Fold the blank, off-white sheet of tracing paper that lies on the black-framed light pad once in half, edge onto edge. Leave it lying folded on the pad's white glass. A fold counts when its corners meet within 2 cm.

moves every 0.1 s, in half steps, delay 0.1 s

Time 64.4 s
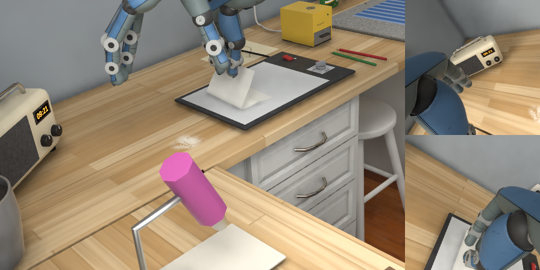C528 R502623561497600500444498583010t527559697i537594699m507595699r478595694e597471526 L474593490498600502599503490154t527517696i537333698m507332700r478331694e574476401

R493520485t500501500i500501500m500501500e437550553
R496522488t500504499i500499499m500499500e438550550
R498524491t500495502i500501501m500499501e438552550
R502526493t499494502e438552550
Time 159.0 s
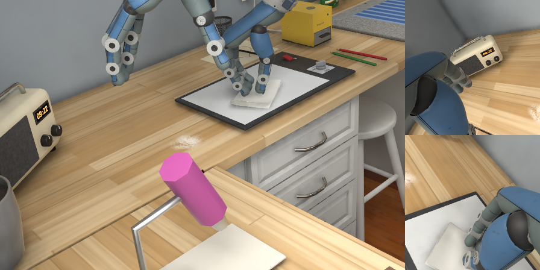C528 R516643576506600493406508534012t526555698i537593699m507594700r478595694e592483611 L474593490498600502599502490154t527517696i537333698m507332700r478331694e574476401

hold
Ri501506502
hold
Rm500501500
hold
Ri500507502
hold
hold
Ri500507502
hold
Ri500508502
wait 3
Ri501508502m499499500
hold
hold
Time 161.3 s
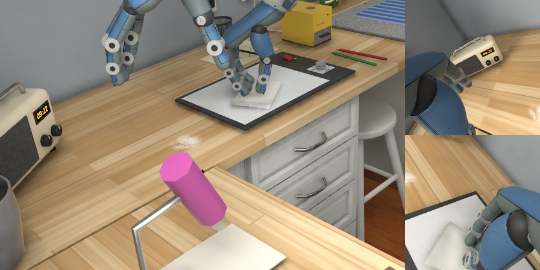C528 R516643576506600493406508534013t526555698i537594699m507594699r478595694e592483611 L474593490498600502599502490154t527517696i537333698m507332700r478331694e574476401

hold
hold
R507514502500502497500
hold
hold
Ri501509503
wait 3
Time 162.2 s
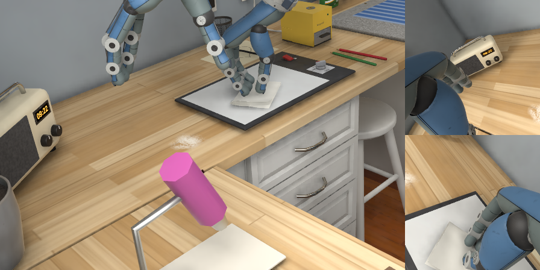C528 R516643576506600493407508535013t526555698i537594700m507594699r478595694e592482611 L474593490498600502599503490154t527517696i537333698m507332700r478331694e574476401

hold
Ri501510502
hold
hold
hold
Ri501510503
hold
Ri501511503
hold
R508514501
hold
hold
hold
hold
hold
hold
Ri500511502
hold
hold
hold
Ri501510503
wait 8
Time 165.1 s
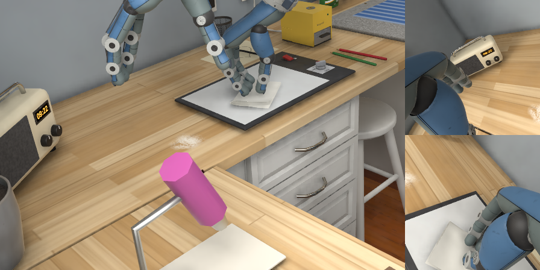C528 R516643576506600493406508534013t526555698i537595699m507594699r478595694e592482611 L474593490498600502599503490154t527517696i537333698m507332700r478331694e574476401

Ri501509503
hold
hold
hold
hold
hold
hold
hold
hold
hold
Ri500510503
hold
hold
hold
Ri501510502
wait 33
Ri501509502
hold
hold
hold
hold
hold
hold
hold
hold
hold
hold
hold
hold
hold
hold
hold
hold
hold
Ri500508503
hold
hold
R510514503
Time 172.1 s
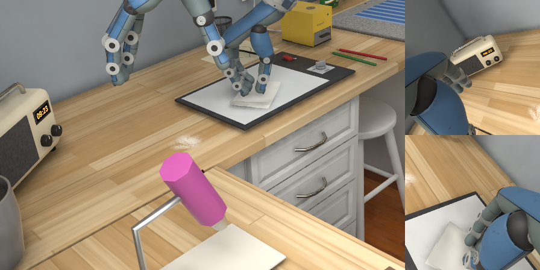C528 R516643575506600493406508534013t526555698i537594700m507594699r478595694e592482611 L474593490498600502599503490154t527517696i537333698m507332700r478331694e574476401

hold
hold
Ri501508502
hold
hold
Ri500508501
hold
hold
hold
hold
Ri501507502
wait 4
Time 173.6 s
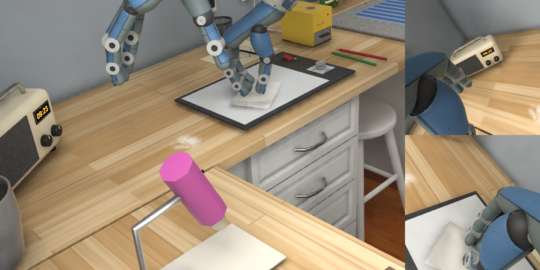C528 R516643575506600493406508534013t526555698i537595700m507594699r478595694e592483611 L474593490498600502599502490154t527517696i537333698m507332700r478331694e574476401

Ri500506502
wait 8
Ri501505502
Ri501505503
hold
Ri500506502
hold
hold
hold
R510510503500500493500
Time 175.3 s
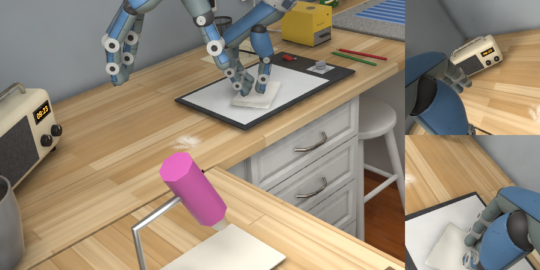C528 R516643576506600493406508534013t526555698i537594700m507594699r478595694e592482611 L474593490498600502599502490154t527517696i537333698m507332700r478331694e574476401

R508502504500500490500
R508496504497500487500i500507501
R508488504497500487500
R506482505499500488500
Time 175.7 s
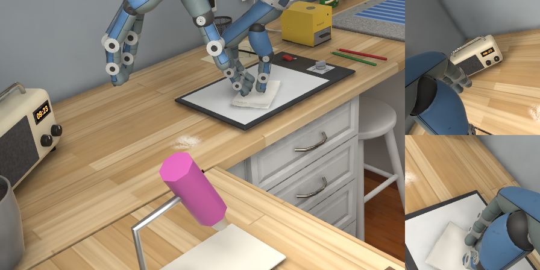C528 R517642576511599492407513534015t526555698i537597701m507594699r478595694e593481609 L474593490498600502599502490154t527517696i537333698m507332700r478331694e574476401

R503474508i500502500
R503468508i500496499
R503466510503502500500i500494498r500497500
R501466514t500501500
